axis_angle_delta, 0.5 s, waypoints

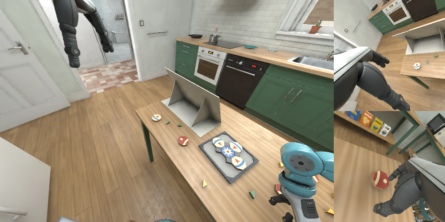R 254 -332 59, 1 0 -100, -98 -20 -1, 45, tips 15 6 124, 15 88 125, 6 43 74. L 401 236 469, 0 0 -100, -100 0 0, 96, tips 15 12 123, 21 -106 124, 4 -106 125. Base. Camera 154 16 540, 73 14 -67, 19 -98 0

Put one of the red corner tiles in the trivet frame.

right position: -4.7 -1.7 -1.4; rotation: -0.02 0.04 1.00 15.5; gripper: 4.5; thumb: 0.0 0.1 0.0; index: 0.0 0.0 0.0; middle: 0.0 0.0 0.0
left position: -0.1 0.0 -0.1; rotation: -0.44 0.89 0.10 0.2
base: 0.0 0.0 0.0
